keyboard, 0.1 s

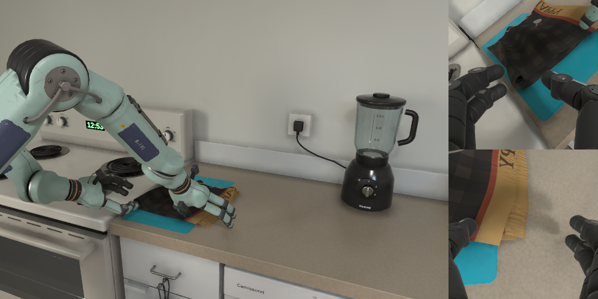R -44 533 953, 37 78 50, 89 -13 -44, 129, tips 0 -77 177, 15 75 178, -15 75 178. L -296 506 1018, 64 42 65, 53 38 -76, 50, tips 0 37 177, 15 -35 178, -15 -36 178. Camera 569, 0 32 95, 100 -1 0

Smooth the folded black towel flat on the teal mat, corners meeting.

R> d2 x1
